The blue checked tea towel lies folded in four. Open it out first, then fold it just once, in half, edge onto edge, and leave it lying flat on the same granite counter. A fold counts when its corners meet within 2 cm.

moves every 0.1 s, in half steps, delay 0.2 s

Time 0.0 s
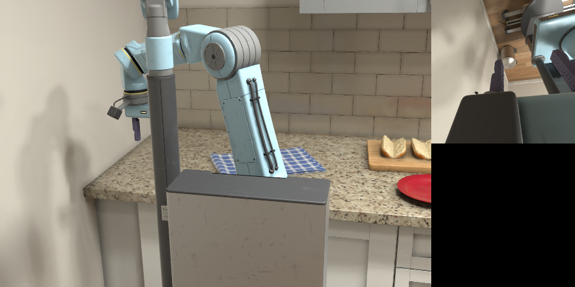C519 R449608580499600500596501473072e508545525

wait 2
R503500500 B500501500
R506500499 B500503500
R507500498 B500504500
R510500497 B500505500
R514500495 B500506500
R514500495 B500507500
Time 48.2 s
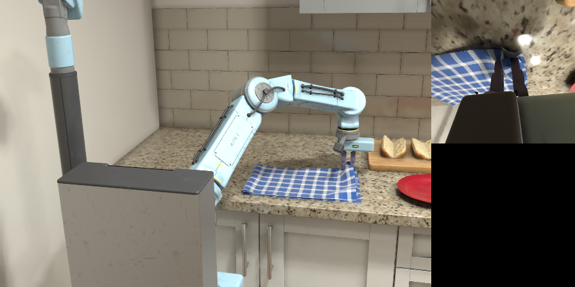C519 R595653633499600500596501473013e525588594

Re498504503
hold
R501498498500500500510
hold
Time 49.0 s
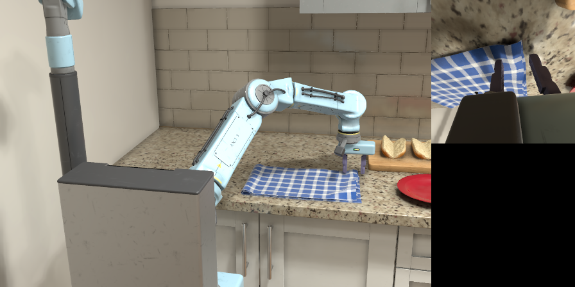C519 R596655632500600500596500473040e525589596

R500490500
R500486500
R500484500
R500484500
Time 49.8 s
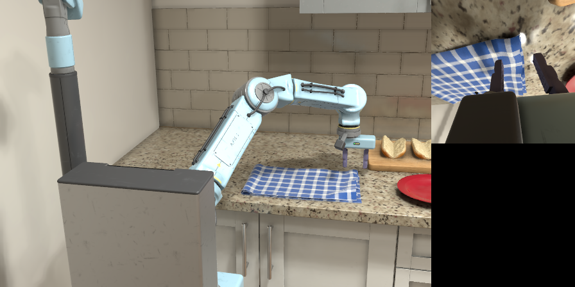C519 R596650632500600500596500473046e525588595

R495500486
R492498468500500500495
R485494448
R481494430500500500494
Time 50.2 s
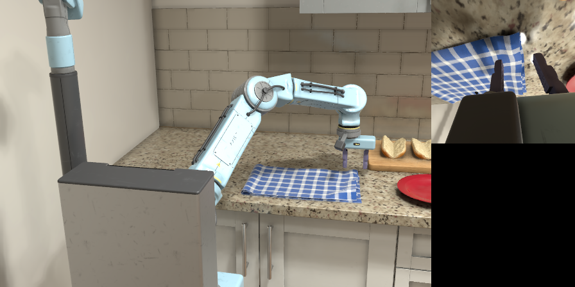C519 R595650629500600500596500473044e523585593

R478492417e469448468
R477494409e469450466
R477496409
R478498407
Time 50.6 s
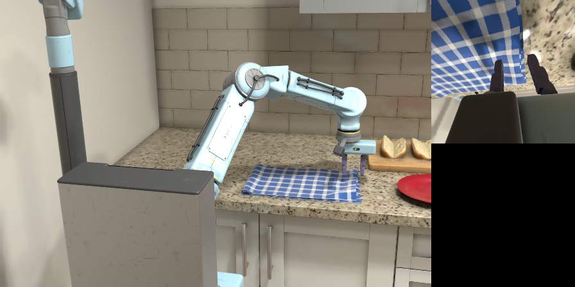C519 R590649612500600500596500473038e517574586

R480502414
R482506423
R488504440
R491502460
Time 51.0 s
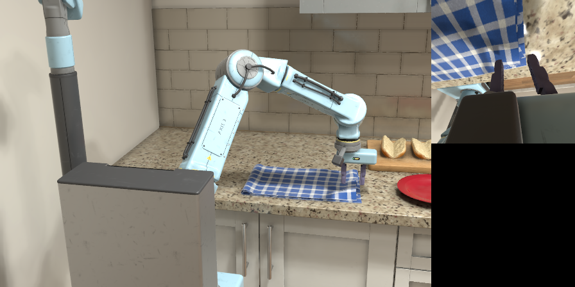C519 R586649595500600500596500473038e514567579

R495502481
hold
hold
hold
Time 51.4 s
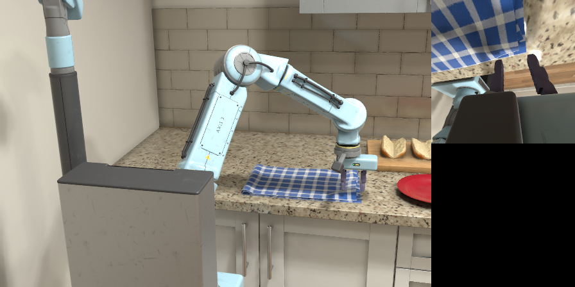C519 R585650588500600500596500473038e513563575

R503504500500486497497e499500502
R503508500501470496500
R503510500499462494500
R502510497499462494500
R501516498499470494500
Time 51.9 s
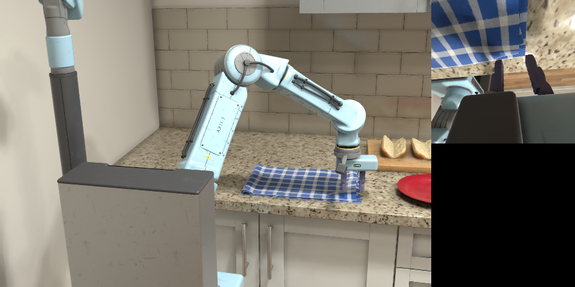C519 R585651588503600500600497491035e513563574

R501520498501480496500
R502524501500490497500
R501524498500498500491
R500516500500500500500
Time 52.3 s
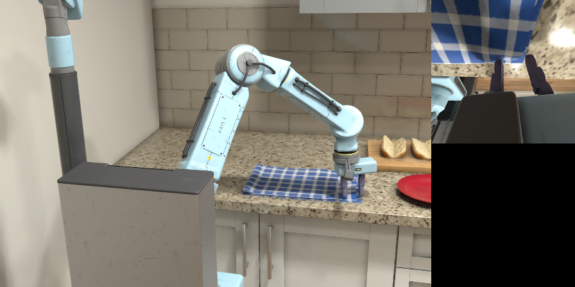C519 R586655588506600501600494507035e514562572

hold
hold
R500506500500500500491
hold
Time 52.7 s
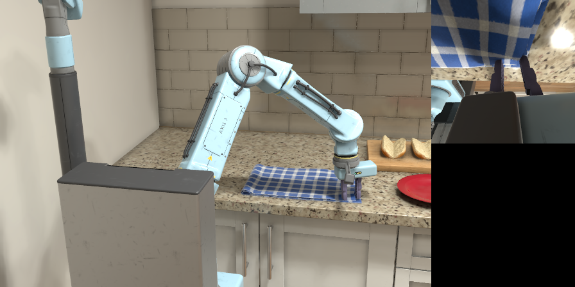C519 R586657588506600501599494508026e515563573

hold
hold
R500506500498500499493
hold
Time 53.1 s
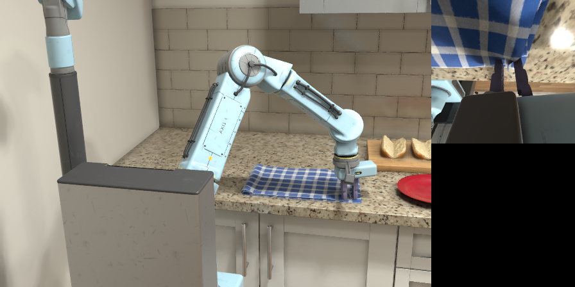C519 R586657588506600501599494508017e515563573

hold
R500506500499502502500
R500506500499502502491
R500506500500500500500
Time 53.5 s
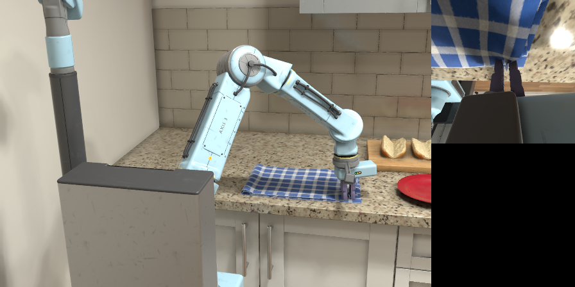C519 R586657588506600501599494508009e515563573

hold
hold
hold
hold
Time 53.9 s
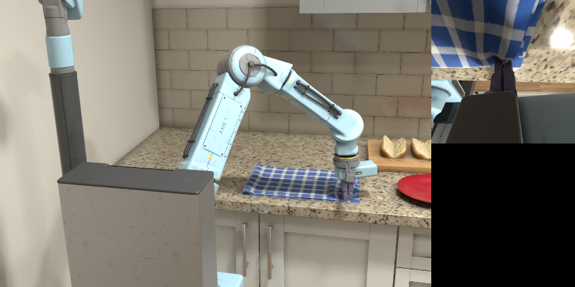C519 R586657588506600501599494508001e515563573

R498504499
hold
R497500500
R496492502
R493484502
R492476501
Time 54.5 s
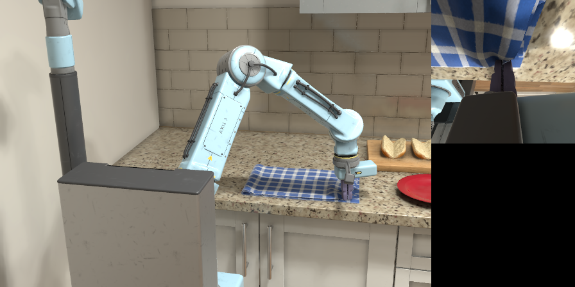C519 R585656588506600501599494508001e515563573

R490472503e482490497
R492474504
R492474504
R492474501
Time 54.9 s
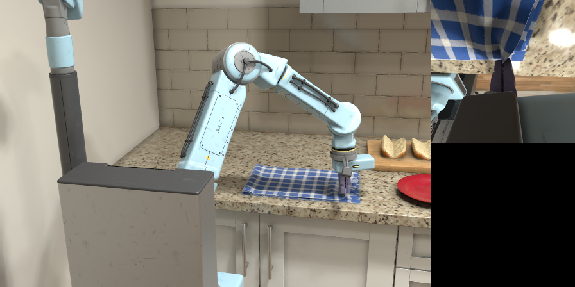C519 R583651588506600501599494508001e511561571

R492478504
R496488502
hold
hold
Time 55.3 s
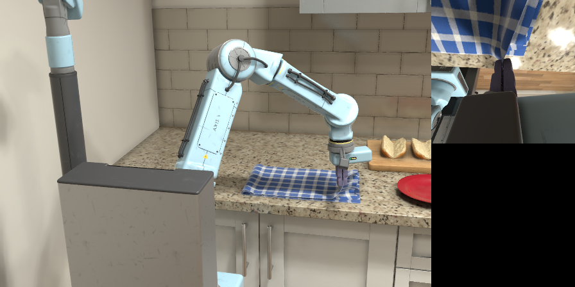C519 R582646589506600501599494508001e509559570

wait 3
R503508500
R506518499
R508522499
R508524499
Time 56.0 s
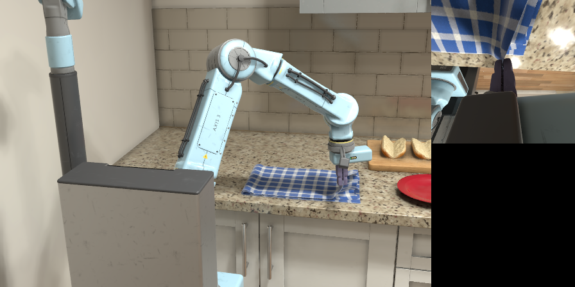C519 R583647588506600501599494508001e510559570

R507524498
R508524496
R508520496
R508520499500500500514
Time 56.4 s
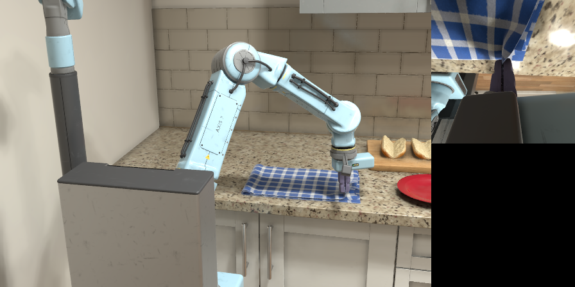C519 R584653588506600501599494508001e513561572

hold
hold
hold
R500500500500500500513
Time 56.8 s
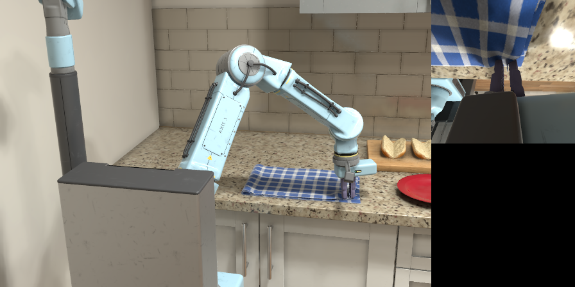C519 R586656588506600500599494508015e515563573

R500498500
R500494500500500500512
R500480503
R503466510500502500503
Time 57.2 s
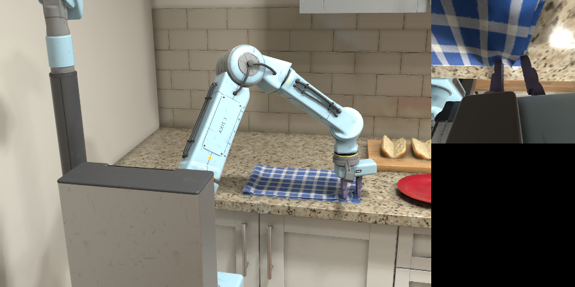C519 R586656588506600501599494508029e515563573

R507462531500510500500
R513470555500518500500e494518534
R518486582500528500500
R523498598499534502500
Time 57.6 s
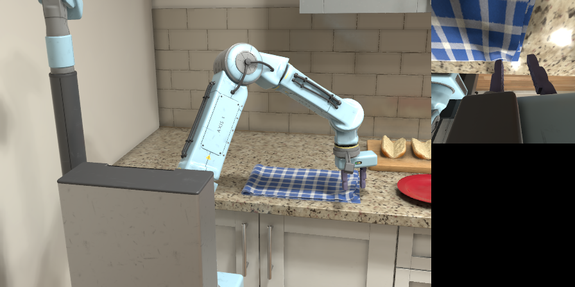C519 R586649590506600501600494505037e513562573

R525506605499534502500
R524512607500532500500
R524516602501520498500
R525520592e530568546
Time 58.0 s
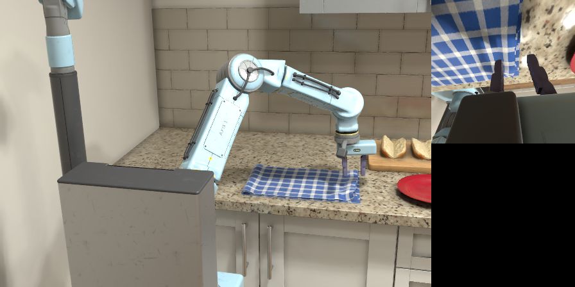C519 R591648613505600498598495479037e516576588

R522518570502500501500e527558534
R513514548
R507508523
hold
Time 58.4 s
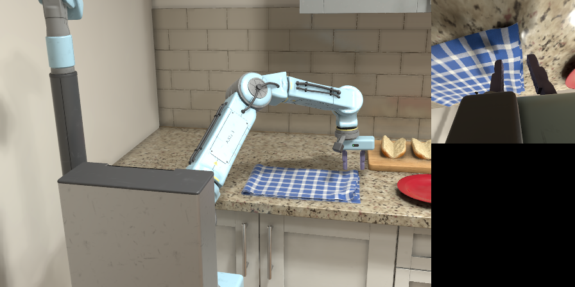C519 R596652631505600498596495473037e522588596

hold
hold
R500510503
R499520504
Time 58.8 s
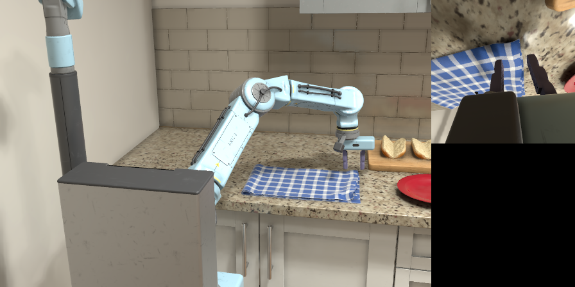C519 R596652633505600499596495473037e523588596

R499526502
R500522500
R500512500
R500504500
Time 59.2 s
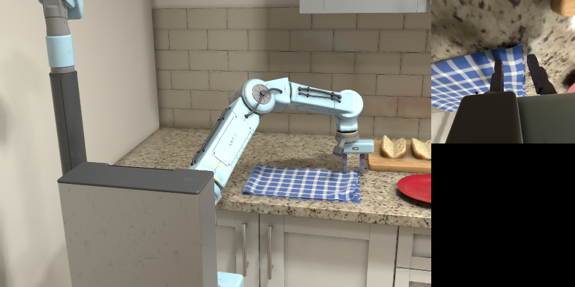C519 R596657633505600499596495473037e523590597

hold
hold
R500504500500500503496
R500504500502500504490
R500504500500500503500
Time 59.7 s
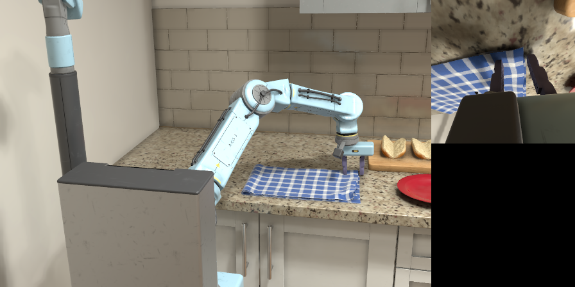C519 R596657633504600499596496473037e523590597

hold
hold
R500504500500500500492
R500502500
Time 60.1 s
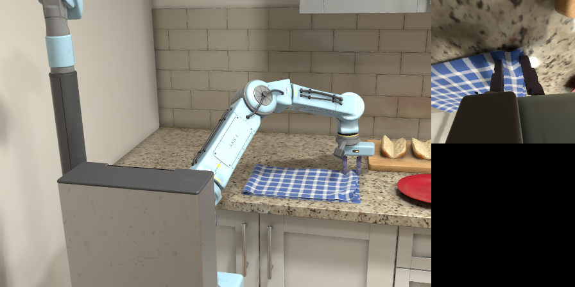C519 R596657633503600499596497473027e524590597

R500500500500500500492
R502498501
R502496501500500500495
R500496500
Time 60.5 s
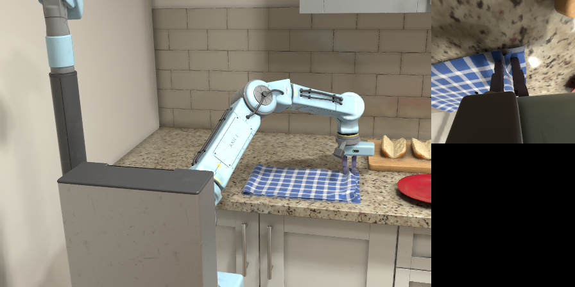C519 R596657633503600499596497473013e524590597

hold
hold
R500500500500500500493
hold
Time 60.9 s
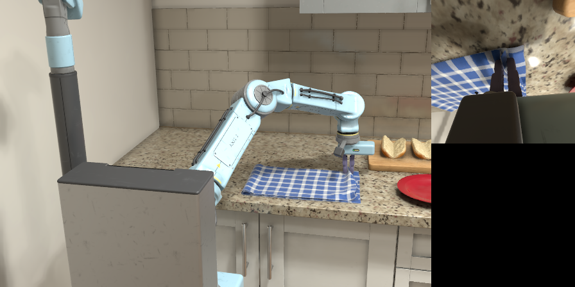C519 R596656633503600499596497473007e524590597

R500498500
hold
hold
hold
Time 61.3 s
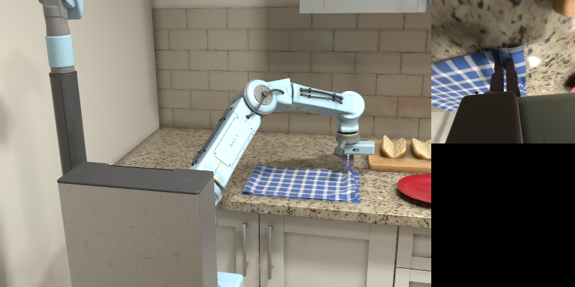C519 R596656633503600499596497473005e524590597

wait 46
R500496500
R497488500
R493480502
R492476504
R492474504
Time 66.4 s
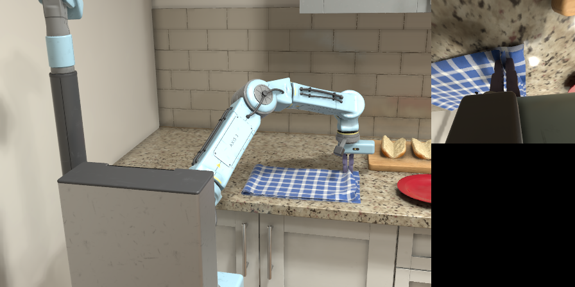C519 R596654633503600499596497473005e523589596

R493472502
R492472501
R493474502
R493476502
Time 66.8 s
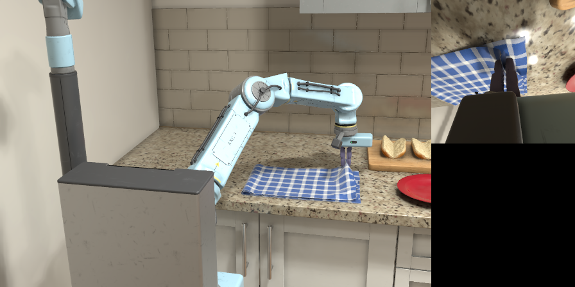C519 R594649634503600499596497473005e522587595

R496486502
hold
hold
hold
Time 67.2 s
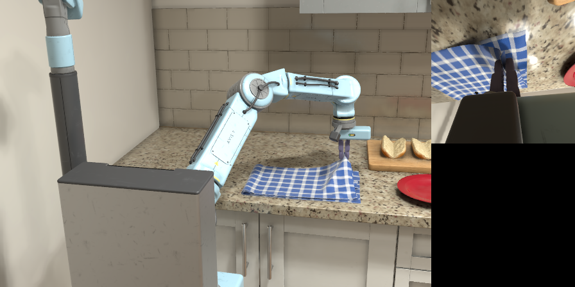C519 R593644634503600499596497473005e521585594

R494482501
R488462503
R478436506500500503500
R470420510
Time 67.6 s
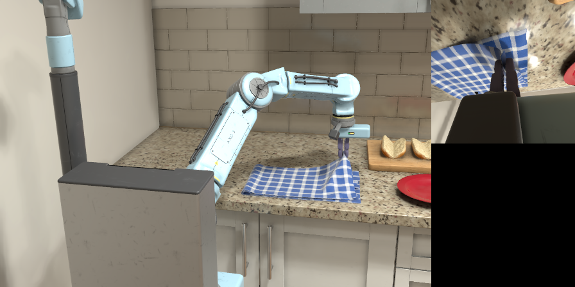C519 R591641635503600500596497473005e520583594

R460412512500500503500e479476488
R451412515e475476490
R441420518e467472490
R434428517502500501500e460468489
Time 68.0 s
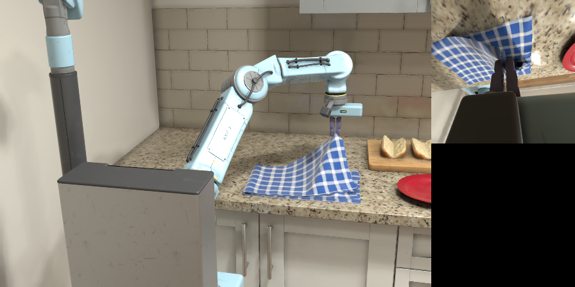C519 R584625637501600500596499473005e518579591

R423436521e449468491
R415442525501498498500
R412452525
R409458526499500502500
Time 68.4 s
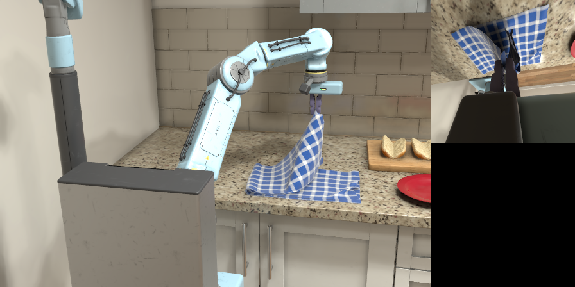C519 R569609641501600501596499473005e509573589

R406464526
R401470530
R398476527
R402482528e446492498
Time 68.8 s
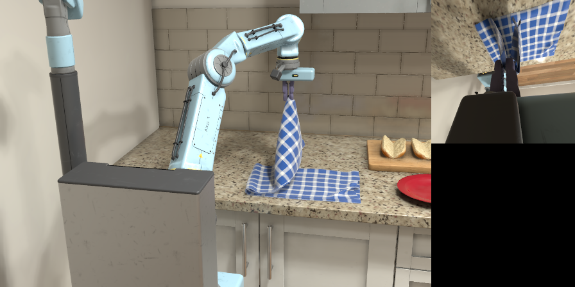C519 R546600647501600501596500473005e494566587

R400488529e443496502
R398496530
R398502527
R398508527
